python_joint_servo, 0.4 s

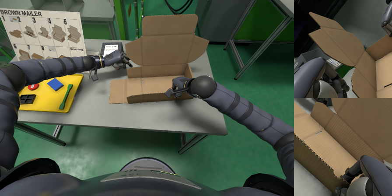R joints 36 40 -55 123 26 -80 47, 470 -110 854, 0 0 -100, 96 29 0, 0, tips 16 39 124, 21 51 126, 7 49 125, -12 47 121, -27 49 109. L joints 74 38 -111 61 26 49 51, 635 127 869, 26 -67 -69, -25 65 -72, 0, tips 21 -44 81, 18 -47 124, 6 -44 74, -10 -40 66, -22 -38 59. Torso joints 683. Camera 118 4 1380, 52 3 -85, 6 -100 0
right.servo_j([0.628, 0.693, -0.960, 2.152, 0.459, -1.402, 0.824])
right.gripper.move(0.000)
right.move_thumb(0.016, 0.039, 0.124)
right.move_index(0.021, 0.051, 0.126)
right.move_middle(0.007, 0.049, 0.125)
right.move_ring(-0.012, 0.047, 0.121)
right.move_little(-0.027, 0.049, 0.109)
left.servo_j([1.284, 0.672, -1.943, 1.061, 0.456, 0.864, 0.891])
left.gripper.move(0.000)
left.move_thumb(0.021, -0.044, 0.081)
left.move_index(0.018, -0.047, 0.124)
left.move_middle(0.006, -0.044, 0.074)
left.move_ring(-0.010, -0.040, 0.066)
left.move_little(-0.022, -0.038, 0.059)
torso.move(0.683)

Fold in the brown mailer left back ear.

right.servo_j([0.612, 0.692, -0.968, 2.129, 0.444, -1.377, 0.821])
right.move_thumb(0.020, 0.078, 0.101)
right.move_index(0.019, 0.027, 0.113)
right.move_middle(0.005, 0.039, 0.119)
right.move_ring(-0.011, 0.042, 0.119)
left.servo_j([1.283, 0.665, -1.944, 1.049, 0.456, 0.868, 0.895])
left.move_index(0.018, -0.047, 0.125)
left.move_middle(0.007, -0.043, 0.075)
left.move_little(-0.022, -0.039, 0.060)
